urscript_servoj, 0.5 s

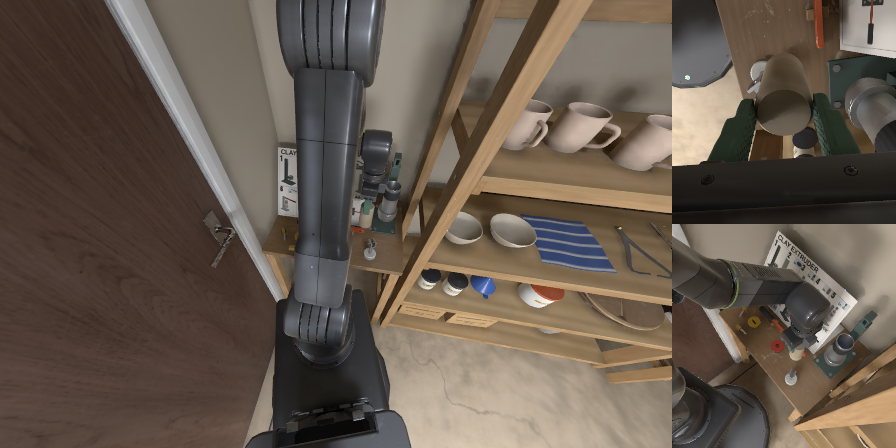R joints 19 28 102 0 49 92, 416 -191 242, -1 1 -100, 93 -37 -1, 46. Torso joints 498. Camera -93 -11 793, 62 -9 -78, -14 -99 0
servoj([0.3330, 0.4964, 1.7882, 0.0064, 0.8637, 1.6133])
rq_move(149)
set_torso([0.498])

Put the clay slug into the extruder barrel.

servoj([0.4112, 0.4651, 1.4923, -0.0012, 1.1869, 1.0005])
rq_move(172)
